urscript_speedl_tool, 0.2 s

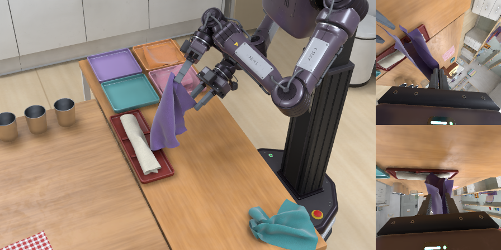R 49 1192 1436, -68 50 -53, 62 0 -79, 33. L -2 1049 1377, -51 62 -60, 6 -67 -74, 2. Base. Camera 1339, 2 67 74, 100 -3 0

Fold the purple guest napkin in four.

speedl(in_tool([-0.001, 0.001, -0.001, 0.00, 0.00, 0.00]), a=5) # right
rq_move(254) # right
speedl(in_tool([0.000, 0.000, 0.000, 0.00, 0.00, 0.00]), a=5) # left
rq_move(247) # left
set_base([0.000, 0.000, 0.00])
